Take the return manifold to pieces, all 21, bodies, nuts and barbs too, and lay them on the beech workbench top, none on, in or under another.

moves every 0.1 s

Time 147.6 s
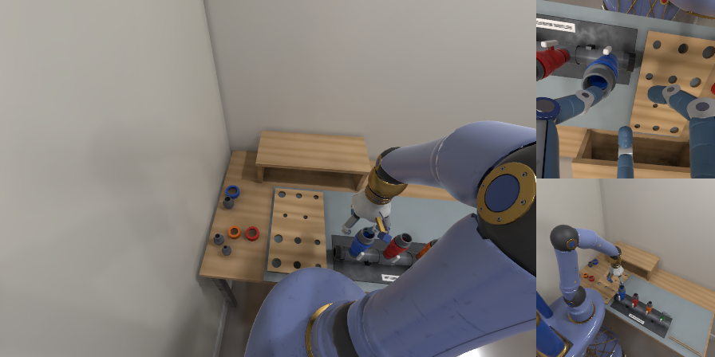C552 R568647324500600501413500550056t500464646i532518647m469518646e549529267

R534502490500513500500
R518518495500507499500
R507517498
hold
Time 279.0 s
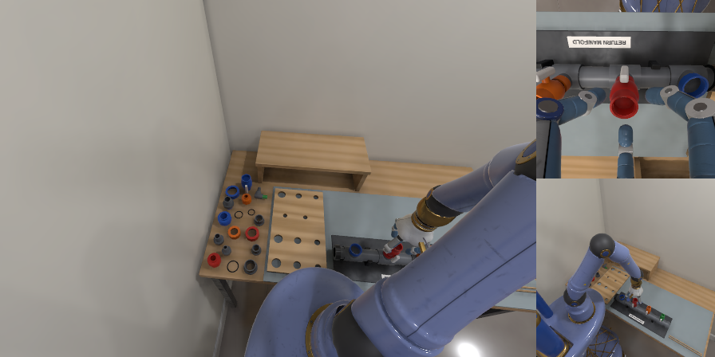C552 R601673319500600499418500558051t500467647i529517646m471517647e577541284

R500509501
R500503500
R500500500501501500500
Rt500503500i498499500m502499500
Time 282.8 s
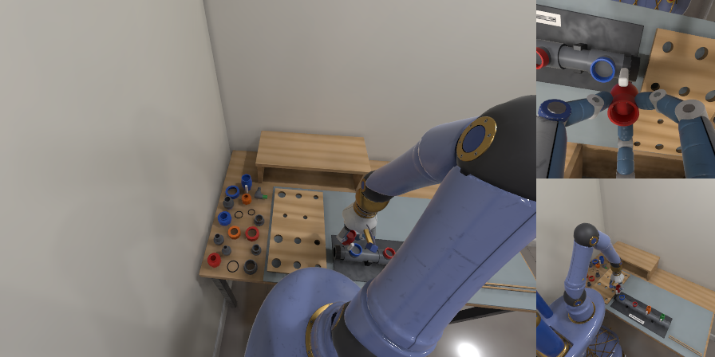C552 R562667327501600500409501542028t500475646i519509644m483510644e557535285

R442499507500492501500t500510496i495493497m504494498
R442500507500492501500t500511496
R441500506500492501500
R441499505500492502500i495494497m504494497
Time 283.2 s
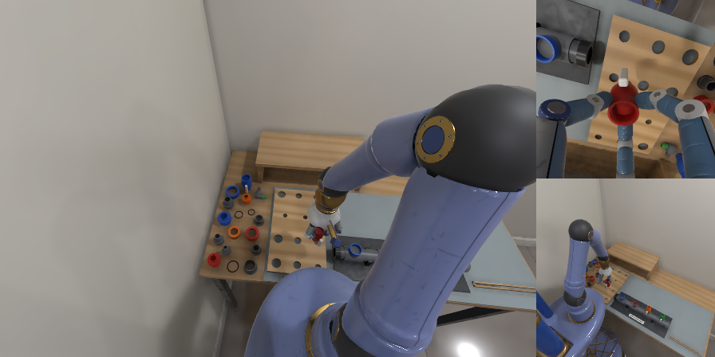C552 R538667330501600500405501532028t500475646i519509645m482510645e548535289

R440499505500492502500t500511495
R441499504500493501500
R441499503500493501500
R441499502500492501500
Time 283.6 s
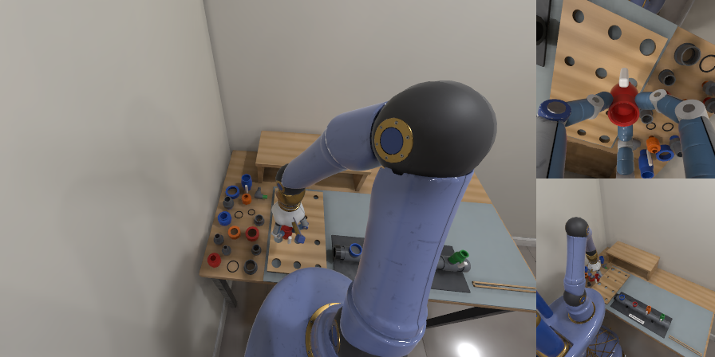C552 R513667331501600500402501522028t500476646i519509645m482510645e539537293

R441501502500492501500
R443507501500493501500
R445515500500493501500
R453528499500494501500
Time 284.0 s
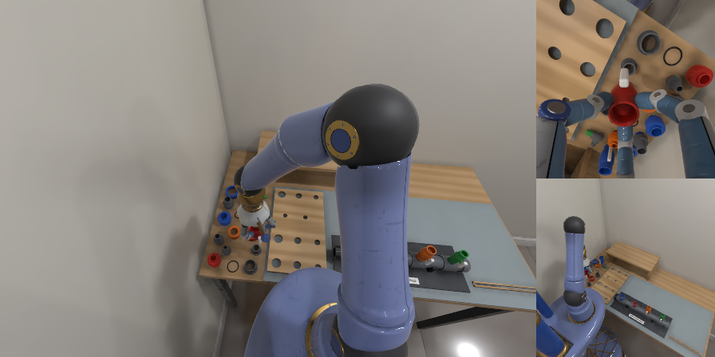C552 R490670332501600500401501511028t500476645i519509645m482510645e528543301

R462539500500495501500
R475545500501497501500
R487544500501498501500
R496537499
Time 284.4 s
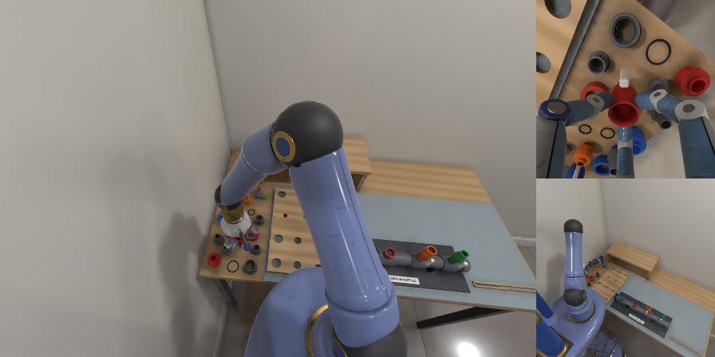C552 R478685332501600500400501506028t500476645i519509645m482510645e514555311

R500527500
R501513500
R501504500
Rt500509497m504493498
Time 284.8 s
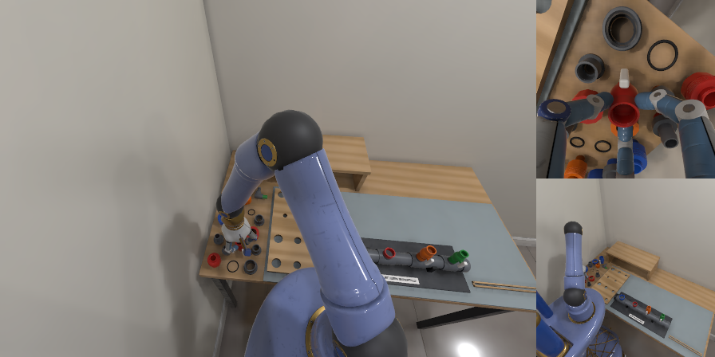C552 R477694332500600500400500505028t500476645i519509644m481510645e510559313

hold
Rt500507498i497496498m503495498
Rt500503499i499499499m501499499
Rt500500499i501500500m500501500
Rt500499500i501501500m499501500
Rt500498500i502501500m498501500
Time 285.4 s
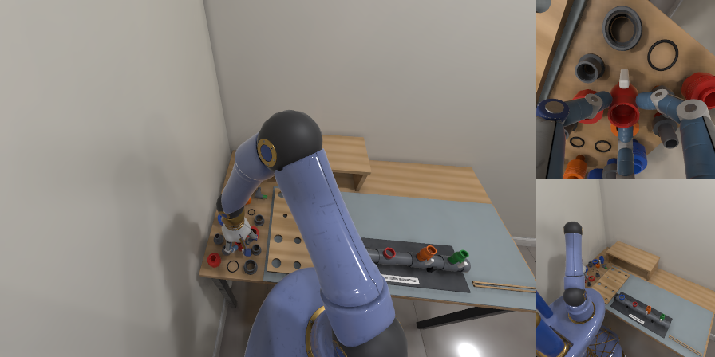C552 R478694331500600500400500505031t500474645i520510644m480511645e510559313

Rt500498500i502501500
hold
Ri502501500m498501500
Rt500499500i503502501m497502501
Rt500498501i503503502m496502502
Ri503503502m497502502
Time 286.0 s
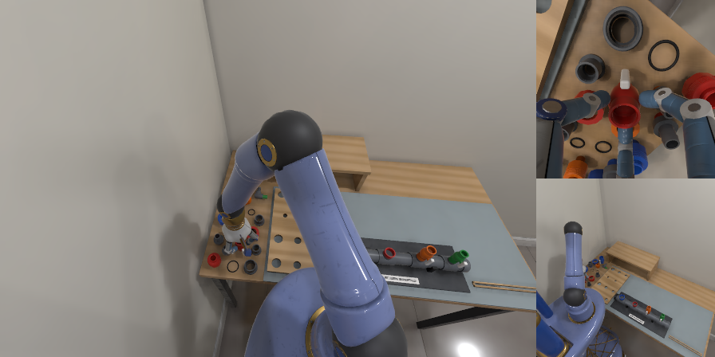C552 R478694332500600500400500505039t500472646i524513646m476513646e510559313

Rm498502501
hold
R500498500t500499500i501501500m499501500
R502487500
R507475500
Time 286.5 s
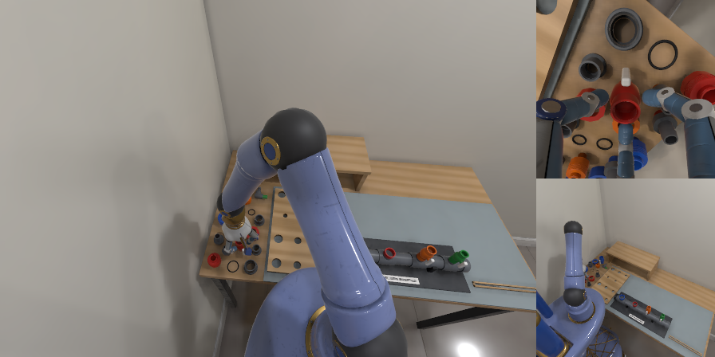C552 R479691332500600500400500506043t500470646i526515646m474515647e511558313

R524472500500502500500
R542476500500505500500
R553483500500506500500
R558489500499506500500
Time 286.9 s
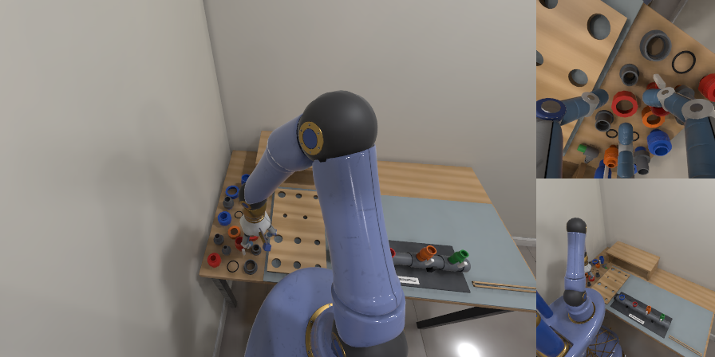C552 R496682332500600501401500512044t500470646i526515646m474515647e524548308

R558493499499506500500
R559493499500506499500
R559493498500507499500
R559493497499507499500
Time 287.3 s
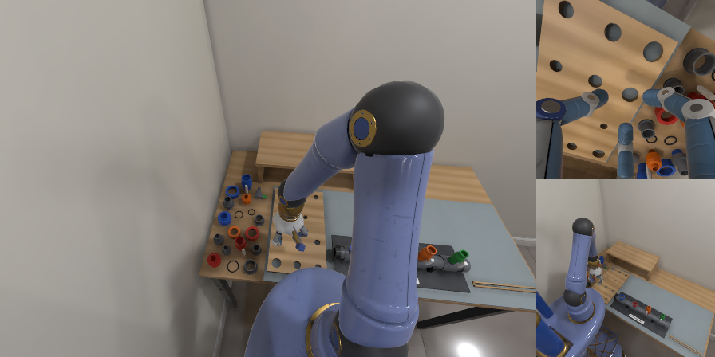C552 R520679331499600501402499521044t500470646i526515646m474515647e538543304

R559493497499506499500
R558492497500506499500
R559492496500506499500
R559492495500506499500
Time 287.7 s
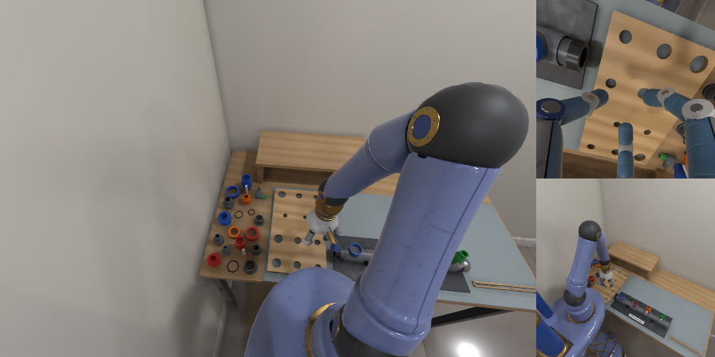C552 R544676329500600500404500530044t500470646i526515646m474515647e553540297

R559493494500507499500
R559492494500507499500
R558492494500506499500
R558492493500506499500
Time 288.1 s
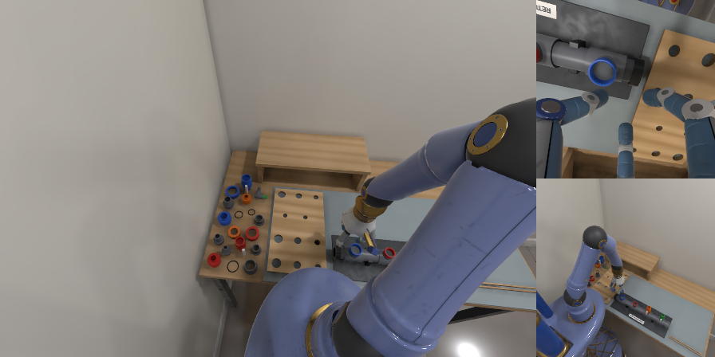C552 R569673326499600500408499538044t500470646i526515646m474515647e565538289

R558493493500507499500
R559493492499507499500
R558492492499506499500
R557492491500506499500
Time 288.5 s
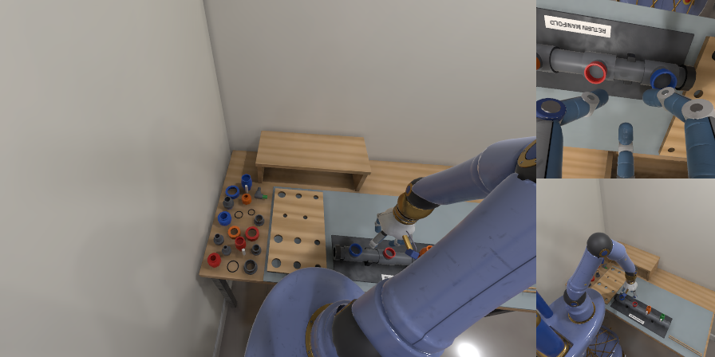C552 R593670323499600500412500547044t500470646i526515646m474515647e574539282

R557492490500506499500
R557493490500506499500
R557493490500506499500
R555494490500506499500
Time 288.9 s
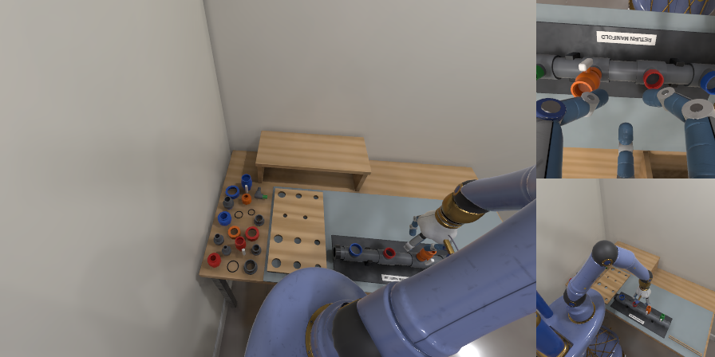C552 R614667320499600500415499553044t500470646i526515646m474515647e583542277

R543502491500505499500
R530510494500504499500
R514509497
R504503499
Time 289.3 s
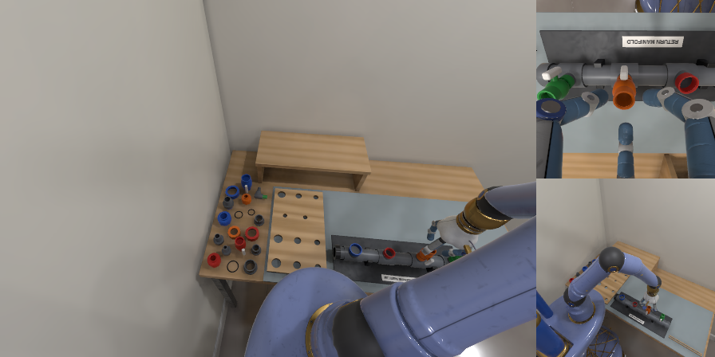C552 R627669317500600500418499558044t500470646i526515646m474515647e590546276

R500500500
hold
R500501500
R500507500
